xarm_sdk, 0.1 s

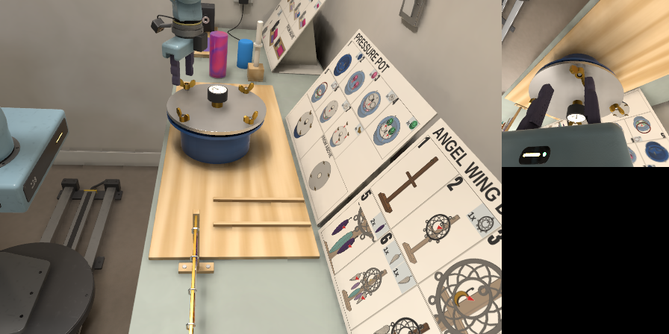R 516 136 164, 0 0 -100, 43 90 0, 51. Base. Camera 565 -737 549, 11 79 -60, 99 -8 8
arm.set_servo_cartesian([516.3, 135.6, 163.7, 179.8, 0.2, 154.2])
arm.set_gripper_position(603)
base.move(0.0, 0.0, 0.0)

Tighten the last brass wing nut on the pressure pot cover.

arm.set_servo_cartesian([517.3, 135.7, 160.7, 179.8, 0.2, 154.2])
arm.set_gripper_position(357)
base.move(0.0, 0.1, 0.0)
